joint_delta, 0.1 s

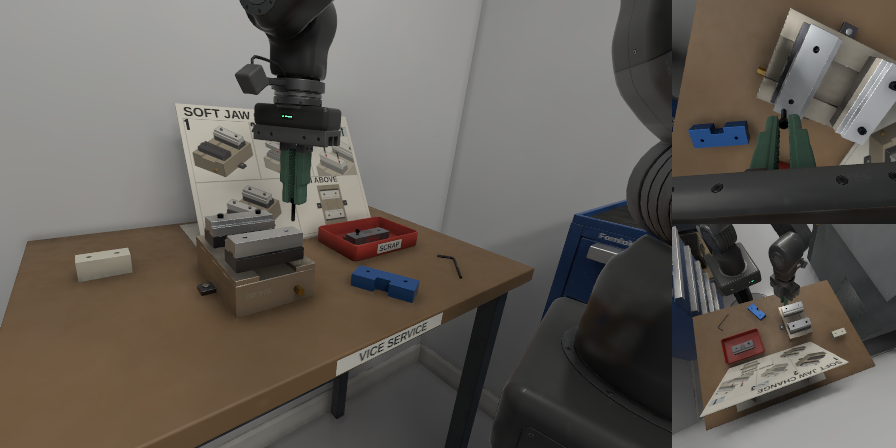R joints -23 30 96 0 54 -84, 485 106 153, 0 0 -100, 96 30 0, 9. Torso joints 498. Camera 133 419 265, 62 -72 -31, -74 -67 7

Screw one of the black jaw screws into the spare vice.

R495506506501484507491
